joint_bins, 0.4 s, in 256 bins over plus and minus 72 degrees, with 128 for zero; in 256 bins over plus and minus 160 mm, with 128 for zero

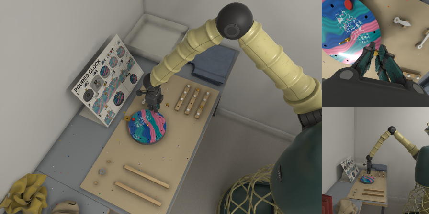R joints 133 14 -3 101 -14 -33 19, 748 -358 99, -1 -1 -100, -32 -95 1, 12. Torso joints 669. Base. Camera 616 369 1336, 7 -51 -86, -99 -11 -1

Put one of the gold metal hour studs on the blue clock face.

126 128 128 127 128 129 128 0 128 128 128 128
